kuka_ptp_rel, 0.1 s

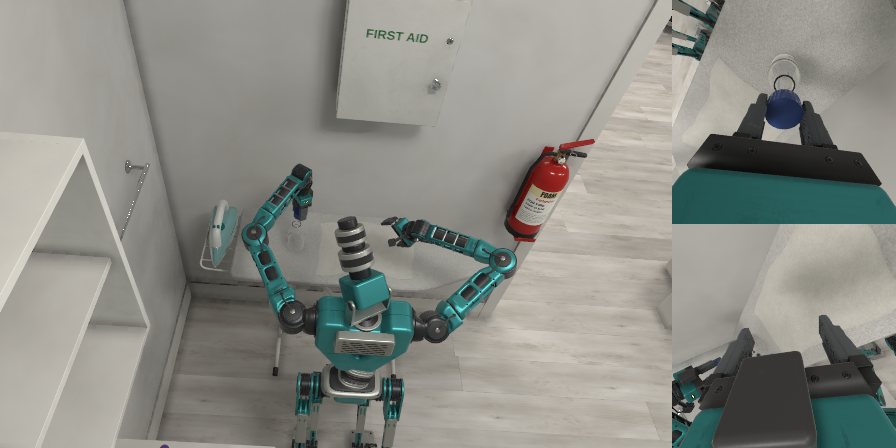R joints 132 48 -122 118 -92 46 -67, 493 -129 1075, 55 32 -77, -45 -66 -60, 94. L joints 103 33 -86 65 -85 105 153, 558 236 1077, 0 0 -100, 86 50 0, 46. Torso joints 178. Camera -798 196 2576, 66 -5 -75, 2 -100 9

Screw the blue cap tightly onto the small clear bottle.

L: PTP_REL {A1 -0.27, A2 0.46, A3 -0.08, A4 0.70, A5 -0.04, A6 -0.30, A7 1.75}
L: GRIP(36.1)
